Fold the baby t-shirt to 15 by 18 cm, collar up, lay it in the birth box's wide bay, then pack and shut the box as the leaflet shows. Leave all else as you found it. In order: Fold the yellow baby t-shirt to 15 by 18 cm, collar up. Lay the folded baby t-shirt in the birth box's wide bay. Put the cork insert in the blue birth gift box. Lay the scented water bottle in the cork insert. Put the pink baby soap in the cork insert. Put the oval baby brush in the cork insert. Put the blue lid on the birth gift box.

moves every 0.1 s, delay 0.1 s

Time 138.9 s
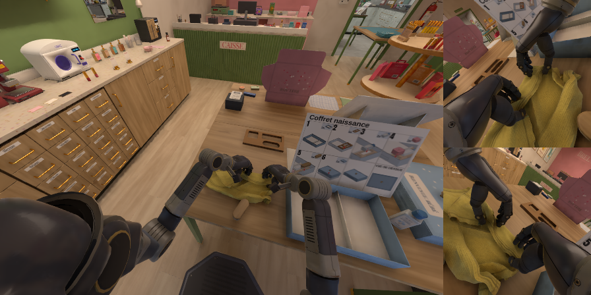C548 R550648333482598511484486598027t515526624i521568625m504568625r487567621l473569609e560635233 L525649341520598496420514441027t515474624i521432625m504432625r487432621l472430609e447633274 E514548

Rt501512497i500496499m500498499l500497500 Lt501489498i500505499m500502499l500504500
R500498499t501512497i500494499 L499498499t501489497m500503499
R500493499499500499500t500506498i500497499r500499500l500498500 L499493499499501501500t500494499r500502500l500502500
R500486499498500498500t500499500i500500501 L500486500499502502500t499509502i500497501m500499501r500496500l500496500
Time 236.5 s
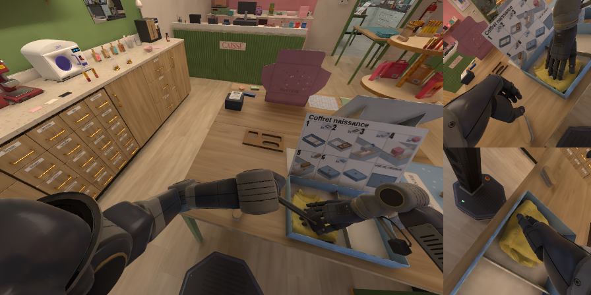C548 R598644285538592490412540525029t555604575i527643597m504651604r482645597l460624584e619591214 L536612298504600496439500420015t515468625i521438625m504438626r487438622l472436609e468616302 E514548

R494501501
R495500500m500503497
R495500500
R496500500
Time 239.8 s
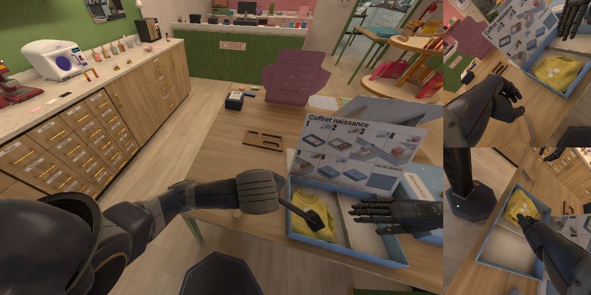C548 R630625278524597490413526541030t555604575i527643597m504653602r482645597l460624584e620582205 L536612298504600496439500420015t515468625i521438625m504438626r487438622l472436609e468616302 E514548

hold
hold
R499502501498498498500
R498505503497496495500
R496510505497493492500
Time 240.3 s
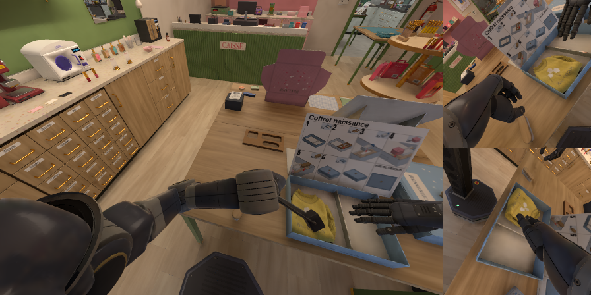C548 R630625278526596488413529539030t555604575i527643597m504653602r482645597l460624584e621582206 L536612298504600496439500420015t515468625i521438625m504438626r487438622l472436609e468616302 E514548

R495514505497492491500
R494517505497493491500
R494518505497494492500
R495517505498495494500e502501507
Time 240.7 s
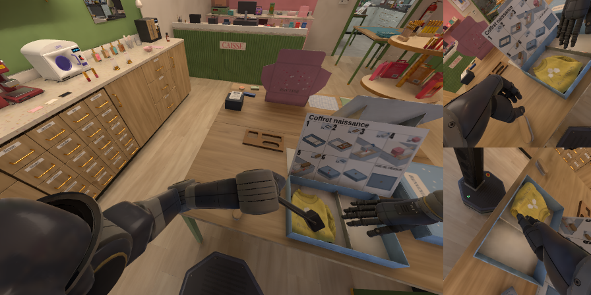C548 R628632281540591487414542528030t555604575i527643597m504653602r482645597l460624584e621583209 L536612298504600496439500420015t515468625i521438625m504438626r487438622l472436609e468616302 E514548

R496515503499497496500
R497511502500498497500
R497508501
hold
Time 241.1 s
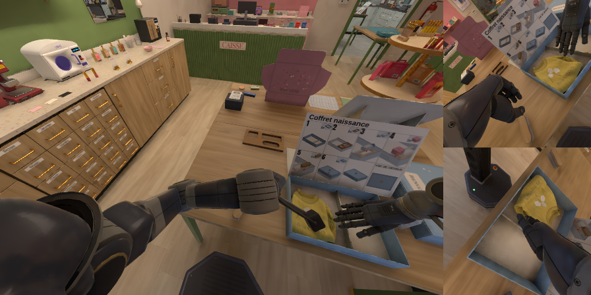C548 R628638282546588488415547523030t555604575i527643597m504653602r482645597l460624584e621584211 L536612298504600496439500420015t515468625i521438625m504438626r487438622l472436609e468616302 E514548

hold
hold
R499500499
hold
R499501499
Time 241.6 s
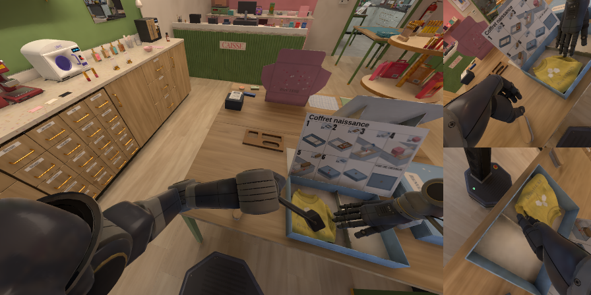C548 R627639282545588488415547523030t555604575i527643597m504653602r482645597l460624584e621584211 L536612298504600496439500420015t515468625i521438625m504438626r487438622l472436609e468616302 E514548

R498503498
R498504498
R498504499
R499504500
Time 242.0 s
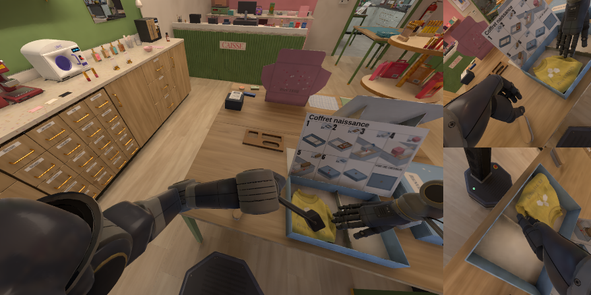C548 R627640282545588488415547523030t555604575i527643597m504653602r482645597l460624584e621585210 L536612298504600496439500420015t515468625i521438625m504438626r487438622l472436609e468616302 E514548

R499504500
R499503499
R498504499
R498504499
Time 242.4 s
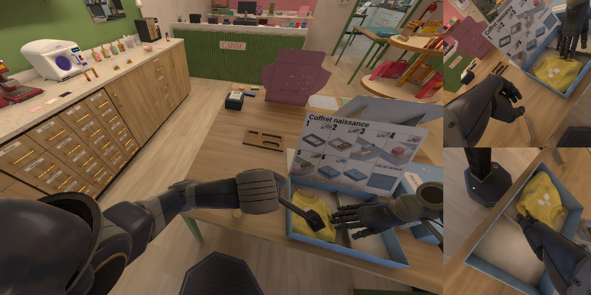C548 R627642282545588488415547523030t555604575i527643597m504653602r482645597l460624584e620586210 L536612298504600496439500420015t515468625i521438625m504438626r487438622l472436609e468616302 E514548

R499504499
R499503499499500500500
R499498500
R499498500500500499500
